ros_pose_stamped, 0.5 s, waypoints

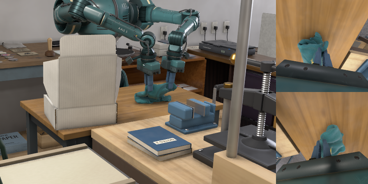R 522 -56 81, -4 11 -99, -100 3 5, 8. L 527 50 78, -4 -10 -99, 100 -4 -4, 7. Base. Camera 1969 -1110 561, -79 55 -27, 56 83 4
right_pose: {position: {x: 0.5225, y: -0.0565, z: 0.0805}, orientation: {x: -0.695, y: 0.717, z: 0.054, w: 0.022}}
right_gripper: {position: 0.0084}
left_pose: {position: {x: 0.5272, y: 0.0498, z: 0.0784}, orientation: {x: 0.718, y: 0.694, z: -0.048, w: 0.019}}
left_gripper: {position: 0.0066}
base: {forward: 0.0000, left: 0.0000, turn_left: 0.000}

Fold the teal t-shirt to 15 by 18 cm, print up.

right_pose: {position: {x: 0.5069, y: -0.0516, z: 0.1397}, orientation: {x: -0.710, y: 0.702, z: 0.046, w: 0.026}}
right_gripper: {position: 0.0071}
left_pose: {position: {x: 0.5081, y: 0.0542, z: 0.1373}, orientation: {x: 0.703, y: 0.709, z: -0.040, w: 0.028}}
left_gripper: {position: 0.0055}
base: {forward: 0.0000, left: -0.0002, turn_left: 0.000}
